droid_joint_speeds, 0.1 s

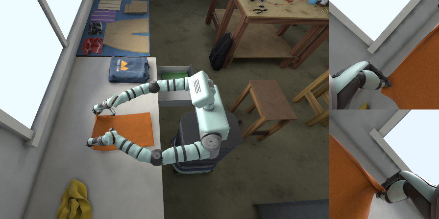R joints 95 26 -55 40 50 -55 59, 833 -107 886, 34 0 -94, 94 0 34, 0, tips 15 34 105, 18 45 105, 4 43 105. L joints 98 33 -70 45 59 -51 64, 830 130 886, 34 0 -94, -94 0 -34, 0, tips 10 -43 103, 17 -34 102, 3 -47 108. Torso joints 132. Base. Camera 456 526 1932, -9 -53 -85, -100 7 6

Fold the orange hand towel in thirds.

[-0.09, 0.23, 0.05, 0.59, -0.01, -0.39, 0.32, 1.00, 0.000, 0.000, 0.000, 0.000, 0.000, 0.000, 0.000, 0.000, 0.000, -0.02, 0.31, 0.03, 0.67, -0.06, -0.38, 0.41, 1.00, 0.000, 0.000, 0.000, 0.000, 0.000, 0.000, 0.000, 0.000, 0.000, 0.000, 0.000, 0.000, 0.00]
